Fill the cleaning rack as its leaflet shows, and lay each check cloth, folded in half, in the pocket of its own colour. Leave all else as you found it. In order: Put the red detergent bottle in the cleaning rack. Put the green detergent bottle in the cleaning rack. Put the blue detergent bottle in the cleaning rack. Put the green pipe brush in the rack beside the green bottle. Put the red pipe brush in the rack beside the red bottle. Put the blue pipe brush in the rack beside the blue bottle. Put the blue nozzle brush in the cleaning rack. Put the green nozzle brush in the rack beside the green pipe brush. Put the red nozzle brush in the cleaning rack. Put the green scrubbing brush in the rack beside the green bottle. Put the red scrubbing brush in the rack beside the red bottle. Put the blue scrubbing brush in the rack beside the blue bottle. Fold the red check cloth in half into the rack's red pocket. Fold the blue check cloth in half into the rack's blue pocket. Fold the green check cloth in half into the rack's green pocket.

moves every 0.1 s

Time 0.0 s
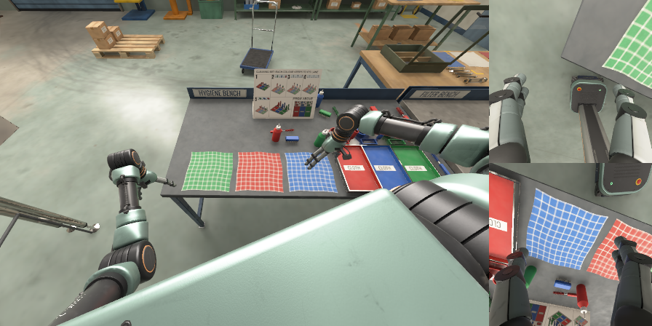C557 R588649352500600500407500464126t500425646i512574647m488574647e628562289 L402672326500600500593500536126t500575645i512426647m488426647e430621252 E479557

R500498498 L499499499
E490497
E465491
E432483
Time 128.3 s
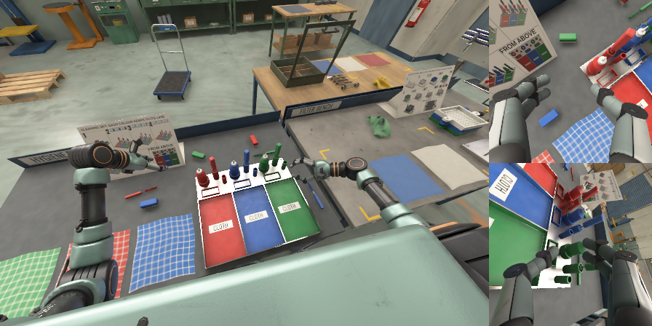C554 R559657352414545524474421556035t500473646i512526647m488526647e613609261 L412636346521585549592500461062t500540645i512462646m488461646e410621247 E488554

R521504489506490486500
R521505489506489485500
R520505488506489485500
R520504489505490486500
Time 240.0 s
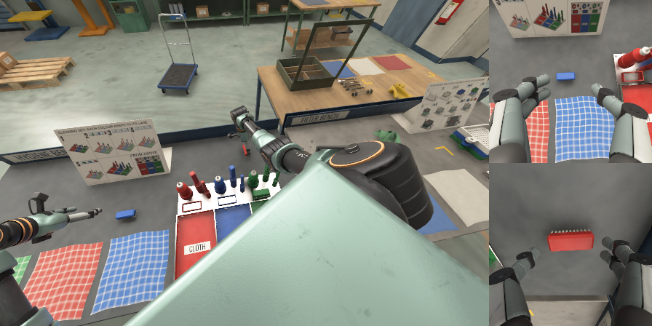C556 R504684402514599503476500597094t500444645i512555647m488555647e529606330 L369635291495585553600500508062t500540645i512462646m488461646e414621203 E460556

R500514499
R500513499
R500507499
R501501498
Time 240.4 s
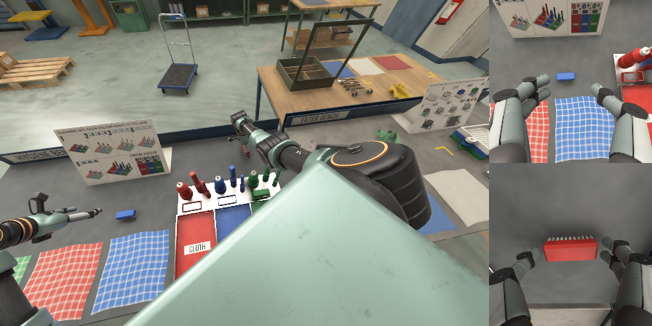C556 R504690402514599503476500597094t500444645i512555647m488555647e526604332 L369635291495585553600500508062t500540645i512462646m488461646e414621203 E460556

hold
hold
hold
hold
Rt500506500i500496500m500496500
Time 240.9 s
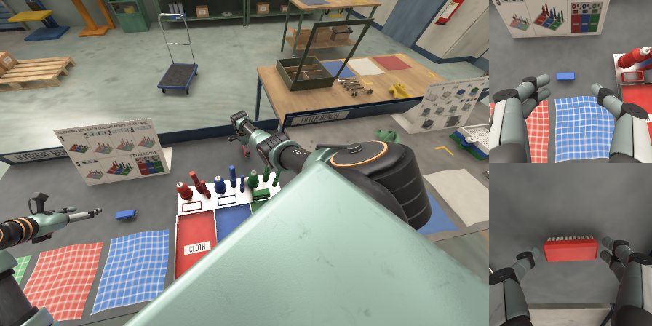C556 R504690402514599503476500597094t500444645i512555647m488555647e527604331 L369635291495585553600500508062t500540645i512462646m488461646e414621203 E460556

hold
Ri500496500m500496500
Ri500496500m500496500
Ri500496500m500496500
Rt500501500i500495500m500496500
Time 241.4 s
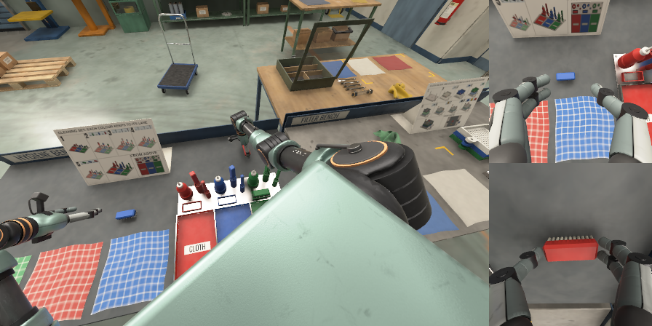C556 R504690402514599503476500597083t500449645i512550647m488550647e527604331 L369635291495585553600500508062t500540645i512462646m488461646e414621203 E460556

Rt500503500i500495500m500496500
Rt500503500i500495500m500496500
Rt500504500i500495500m500495500
Rt500499500i500499500m500500499
Rt500504500i500497500m500497500
Rt500509500i500494500m500494500
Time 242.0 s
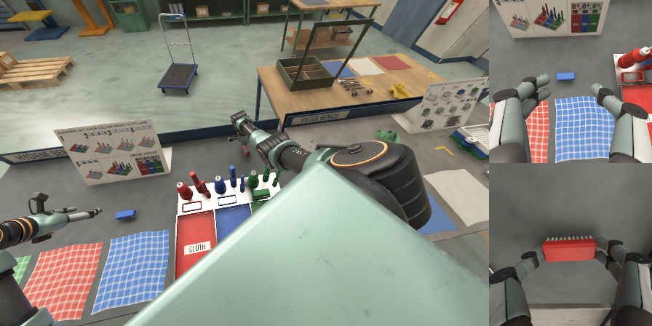C556 R504690402514599503476500597077t500451645i512545647m488545647e527604331 L369635291495585553600500508062t500540645i512462646m488461646e414621203 E460556

Rt500512500i500492500m500492500
hold
Rt500513499i500490499m500490499
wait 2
R501490499m500491500
R501481498500499500500
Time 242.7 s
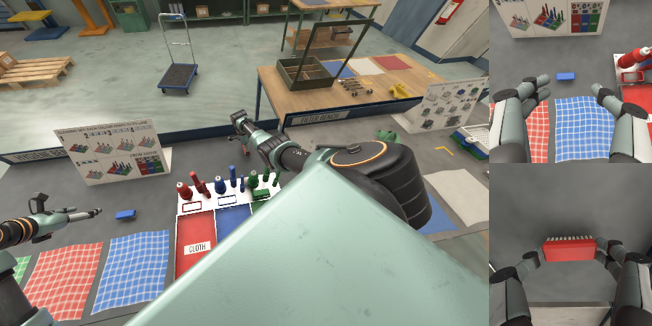C556 R504687402514599504476500597075t500452645i512544647m488545647e527605331 L369635291495585553600500508062t500540645i512462646m488461646e414621203 E460556

R502471497500497500500
R502466495501495500500
R501470496501490500500
R501478496501486499500
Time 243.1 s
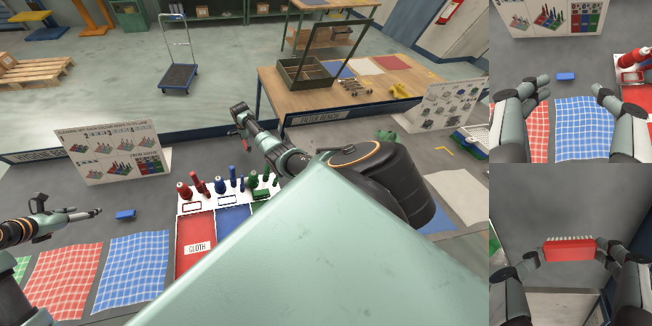C556 R504675401513599506465499594075t500452645i512545647m488545647e533610327 L369635291495585553600500508062t500540645i512462646m488461646e414621203 E460556

R501482497501485499500
R501485497501485499500
R501486497501485499500
R502487497501485499500
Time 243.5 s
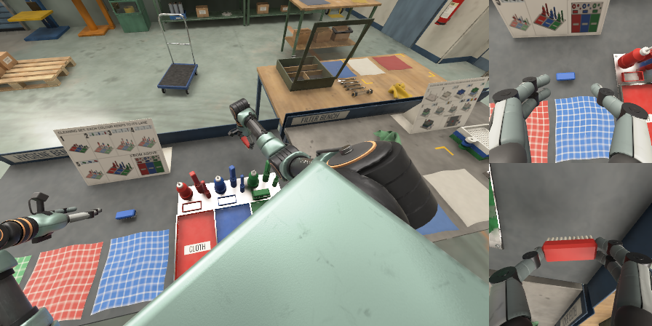C556 R505669400513598511445498583075t500452645i512545647m488545647e537612325 L369635291495585553600500508062t500540645i512462646m488461646e414621203 E460556

R502487497502485500500
R502487497502485499500
R502486497502484499500
R501486497501484499500
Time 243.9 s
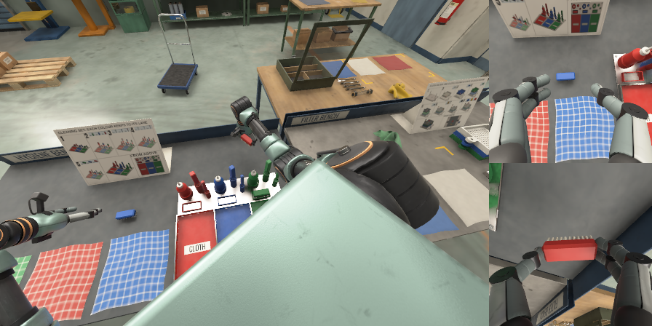C556 R505664399511598517427496568075t500452645i512545647m488545647e541614323 L369635291495585553600500508062t500540645i512462646m488461646e414621203 E460556

R501487497501485499500
R501487497501485499500
R502487498502485499500
R502486498502485500500
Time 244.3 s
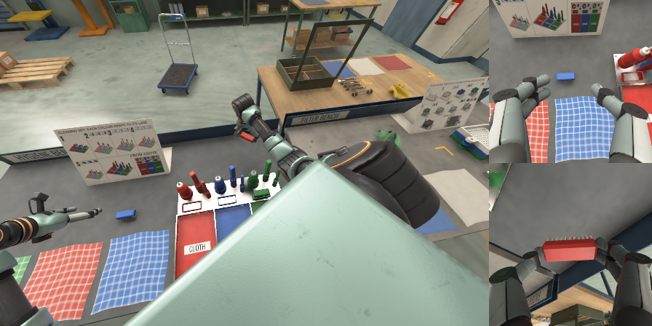C556 R505659399508597521414496550075t500452645i512545647m488545647e545615322 L369635291495585553600500508062t500540645i512462646m488461646e414621203 E460556

R502487497501484500500
R502487497501485499500
R502487497502485499500
R501486497502485499500
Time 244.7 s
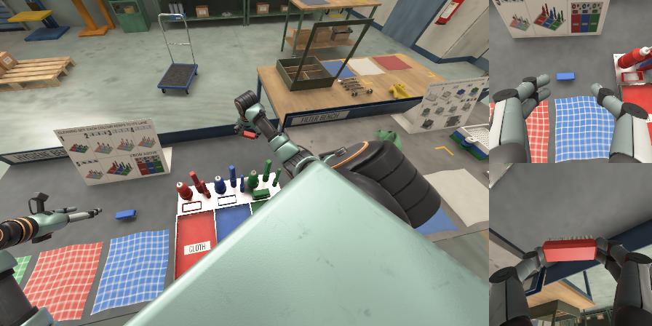C556 R506653398503597525404496529075t500452645i512545647m488545647e549615321 L369635291495585553600500508062t500540645i512462646m488461646e414621203 E460556

R501486497501485499500
R502487498501485499500
R502487498502485500500
R502487497502485500500
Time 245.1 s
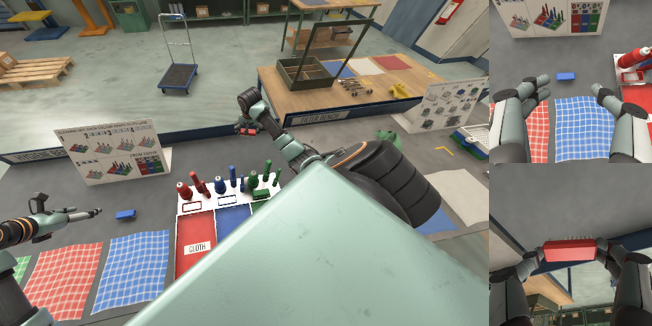C556 R506648397499596527400497507075t500452645i512545647m488545647e554614322 L369635291495585553600500508062t500540645i512462646m488461646e414621203 E460556

R502486497501485499500
R501486497501484499500
R501487498502485500500
R502487498502485500500
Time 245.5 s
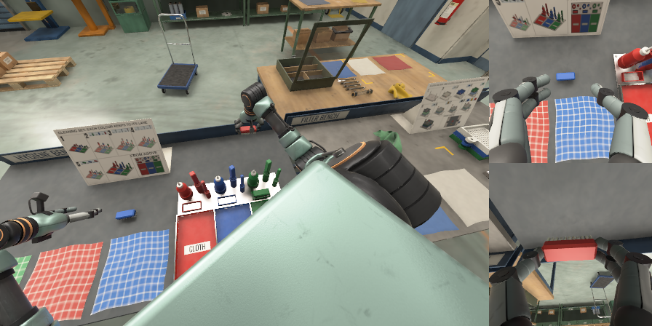C556 R506643397493596529401498483075t500452645i512545647m488545647e559613323 L369635291495585553600500508062t500540645i512462646m488461646e414621203 E460556

R502486497501485499500
R502486497501485499500
R501488498502486499500
R501490498502489500500
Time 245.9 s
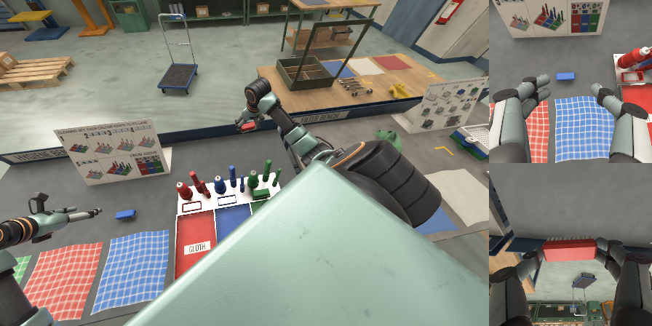C556 R506638396488595529407500463075t500452645i512545647m488545647e564610324 L369635291495585553600500508062t500540645i512462646m488461646e414621203 E460556

R501492498501492500500
R502494498500494500500
R501497499500497500500
hold
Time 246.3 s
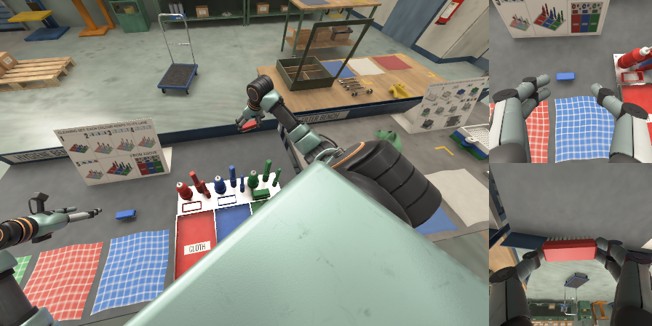C556 R507636396486595528410500456075t500452645i512545647m488545647e566608325 L369635291495585553600500508062t500540645i512462646m488461646e414621203 E460556

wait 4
R500498498
hold
hold
hold
B500502500
B500507498
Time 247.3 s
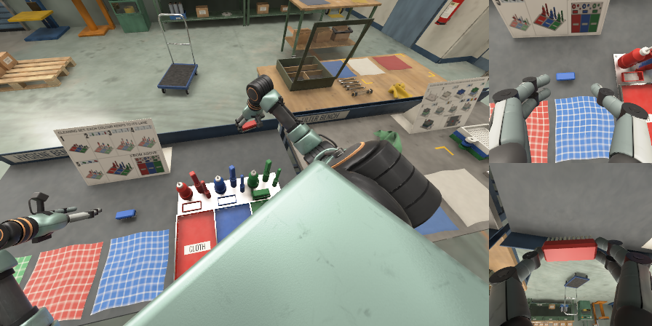C556 R506636396486595528410500457075t500452645i512545647m488545647e566609325 L369635291495585553600500508062t500540645i512462646m488461646e414621203 E460556

B500515496
B500523493
B500531491
B499539489
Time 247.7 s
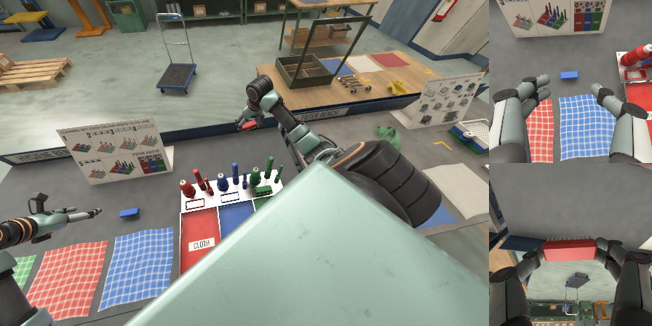C556 R506636395486595528410500457075t500452645i512545647m488545647e564609323 L368635291495585552600501508062t500540645i512462646m488461646e411620201 E460556

B499546488
B500552486
B500557484
B500561483
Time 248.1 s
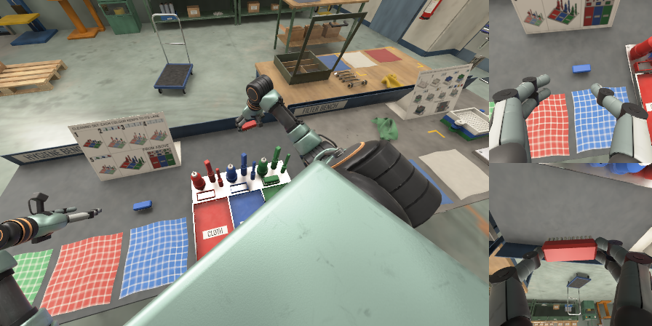C556 R506636396486595528410500457075t500452645i512545647m488545647e565609325 L369635291495585553600500508062t500540645i512462646m488461646e413621203 E460556

B500565482
B500568481
B500570480
B500572480
